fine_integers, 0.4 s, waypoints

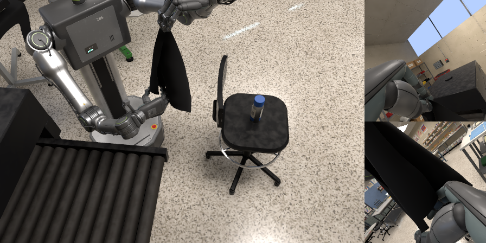R 598 44 1163, -81 55 -20, 56 83 0, 34, tips 18 30 148, 25 82 149, 5 82 149, -15 82 145, -33 85 130. L 665 91 1530, -26 -62 -74, 19 72 -67, 0, tips 16 -47 149, 25 -60 149, 5 -58 150, -15 -57 145, -33 -60 130. Camera 1396 -335 2145, -48 30 -82, 61 79 -7
59771,4397,116251,-5321,-17159,-4283,3398,1778,3014,14779,2511,8195,14902,465,8190,14886,-1516,8191,14475,-3254,8492,13026,66549,9126,152983,-4093,-27447,10456,0,1565,-4652,14907,2460,-5970,14942,510,-5818,15005,-1501,-5702,14509,-3299,-5955,13022

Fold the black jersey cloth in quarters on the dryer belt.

59322,4483,116091,-5321,-17160,-4283,2636,1829,3432,14729,2511,7987,14902,478,7964,14886,-1516,7721,14475,-3255,8025,13027,66531,9051,153008,-4093,-27447,10449,0,1921,-6585,14252,2446,-5125,14590,550,-5237,14713,-1501,-5696,14510,-3225,-6022,13015
